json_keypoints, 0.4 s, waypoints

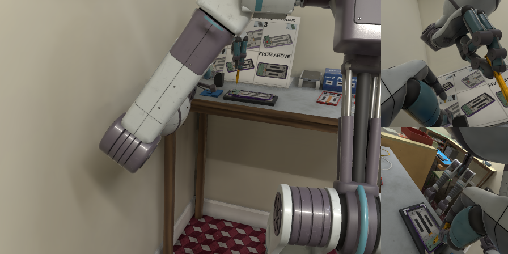R 633 249 937, -4 -10 -99, -93 -37 7, 0, tips 22 51 152, 25 67 154, 9 56 79. L 707 349 905, 88 -31 -36, -41 -10 -91, 12, tips 22 -35 154, 23 -82 155, 9 -54 92. Base. Camera -817 214 1254, 92 13 -37, 15 -99 3
{"right": {"points": [637.8, 260.8, 1056.2, 642.5, 253.0, 936.2, 623.9, 245.7, 937.6], "thumb": [21.8, 50.6, 152.2], "index": [24.8, 67.3, 154.0], "middle": [8.8, 55.9, 78.8]}, "left": {"points": [601.6, 385.8, 948.4, 700.4, 347.0, 890.2, 713.7, 350.3, 919.6], "thumb": [21.5, -34.9, 153.5], "index": [23.5, -81.7, 154.8], "middle": [8.7, -53.9, 92.5]}, "base": [0.0, 0.0, 0.000]}

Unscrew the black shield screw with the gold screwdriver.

{"right": {"points": [634.5, 262.3, 1054.2, 641.4, 255.6, 934.2, 625.4, 243.8, 935.5], "thumb": [25.3, 66.9, 145.9], "index": [27.1, 51.7, 147.8], "middle": [8.8, 55.9, 79.3]}, "left": {"points": [602.0, 386.0, 948.1, 700.7, 347.2, 889.7, 714.2, 350.5, 919.5], "thumb": [21.7, -34.7, 153.6], "index": [23.4, -81.8, 154.8], "middle": [8.6, -54.2, 92.8]}, "base": [0.0, 0.1, 0.000]}
